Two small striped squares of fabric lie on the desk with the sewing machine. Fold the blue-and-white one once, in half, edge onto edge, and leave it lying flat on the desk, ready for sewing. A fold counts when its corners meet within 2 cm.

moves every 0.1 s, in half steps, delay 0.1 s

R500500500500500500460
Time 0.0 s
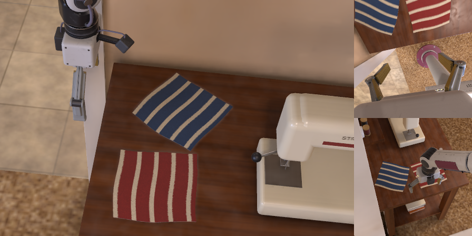C551 R470736454500600500492500400144

R509506504500494500460
R522514511500486500460
R540524522500474498460
R554530531500464498460
R565534538500456498460
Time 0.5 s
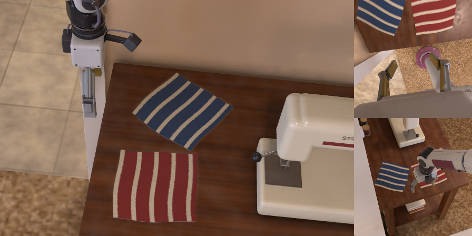C551 R474738456500600500502500400104

R569536541500452498460
R569538541501452496461
R569538539501454496500
R571538539501454496500
R571538539501454496500
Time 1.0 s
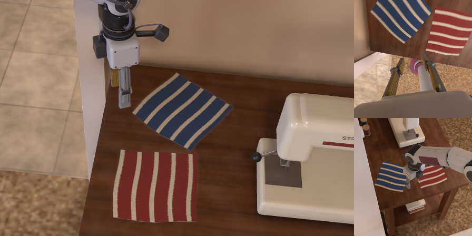C551 R489746464501600500536500407054

R569540539501452496500
R568542536501452496500
R566546536501454496500
R564550533501454496500
R555548529501458496500
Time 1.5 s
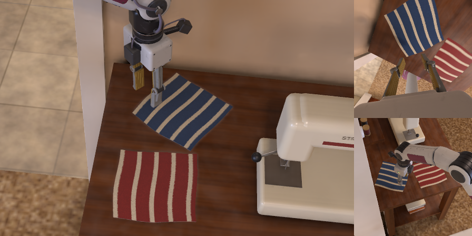C551 R503755473502600501566499425054

R544542523501466496500
R527530515501478496500
hold
R506506501500496498500
hold
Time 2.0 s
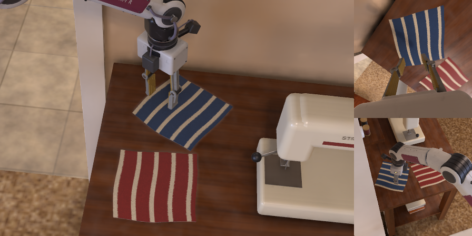C551 R510762477504600502579498439054

hold
R500504498500500500522
R503524495497498503500
R505548489496498509500
R501564486
R497564487
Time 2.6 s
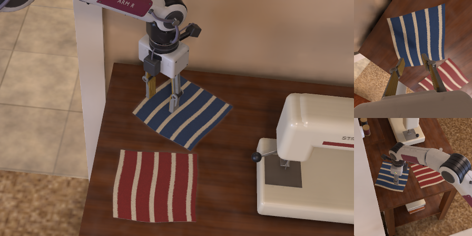C551 R511766476502600501580499440065

R496556491
R497544495
R499528498
R498516500
hold
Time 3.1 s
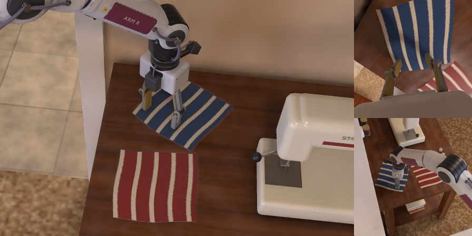C551 R511775474500600500580500440076

hold
R495512495498492500500
R491508488498484500500
R487508476498472500500
R483508469500466500500
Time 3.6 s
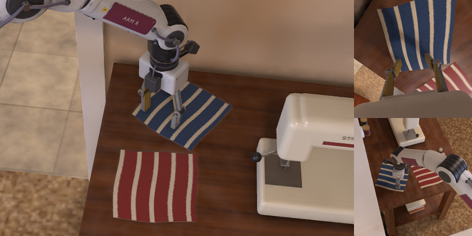C551 R510775473500600500583500444076

R484508463500460500500
R484508461498458501500
R487508460498458501500
R488508462498460501500
R491508467498466500500
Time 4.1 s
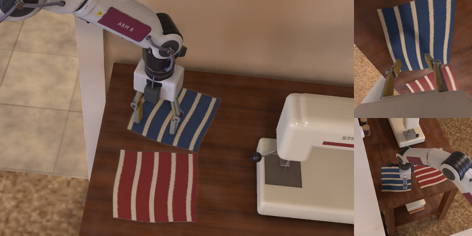C551 R508775466500600501595500470076

R494504474498474500500
R496488483498484500500
R500468492498492500490
R514444509500498500490
R529430525500500500478
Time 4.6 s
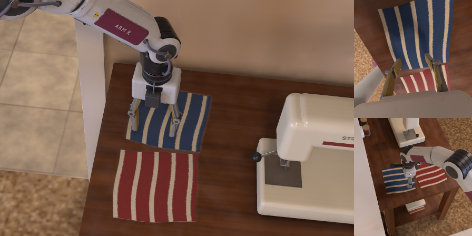C551 R507774462500600500599500484076

R536440537500500498500
R536458539501500496500
R527478527
hold
hold
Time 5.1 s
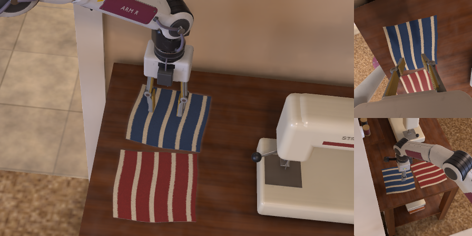C551 R513762468502600501599498484054

hold
hold
R502518509
R507538516500502502500
R508556520499504504500
R507560516
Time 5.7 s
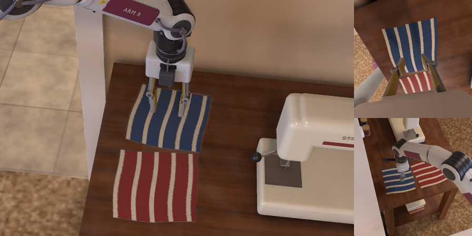C551 R514766470501600501599499484054

R504554511500502502500
R503546507
R500532502
R500516500
hold
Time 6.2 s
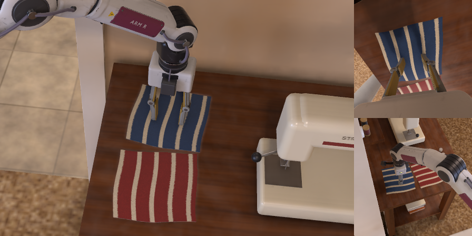C551 R515775472500600500598500483054

hold
R500510500500500500490
hold
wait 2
R498510500500500500497
hold
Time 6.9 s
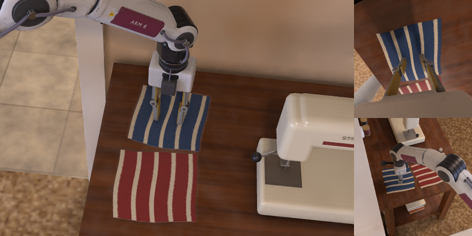C551 R515775472500600500598500482044

hold
hold
R498510500500500500490
R498512500
R499512498500500500490
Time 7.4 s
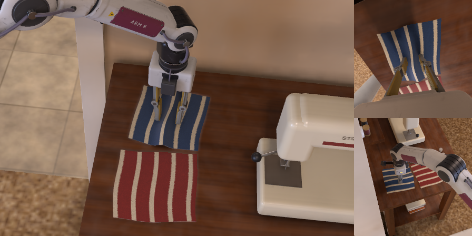C551 R515775472500600500598500482032

hold
R499514498500500500490
hold
R498512500500500500494
R498514500500500500494
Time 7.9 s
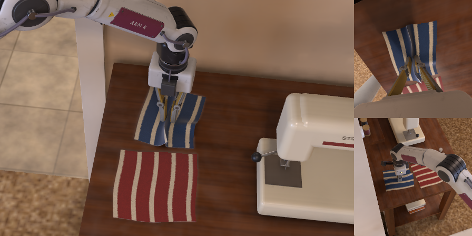C551 R515775472500600501598500482011

hold
hold
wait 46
R498502500
R498484500500500498500
R498476500
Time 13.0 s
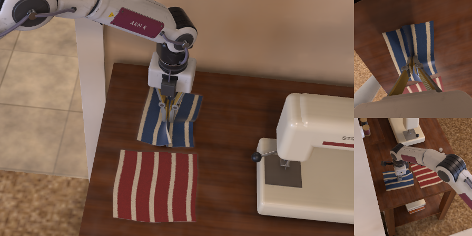C551 R515776472500600500598500482002

R498476500
hold
hold
hold
hold
R533476498498500489500
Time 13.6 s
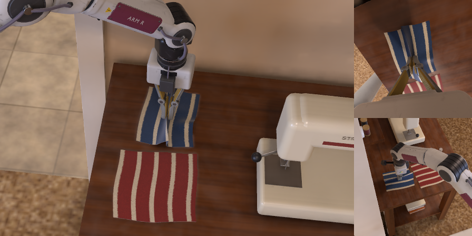C551 R515772472501600501598499482002

R558454497496500481500
R560436500495500476500
R530440505494500482500
R487454511
R452472513
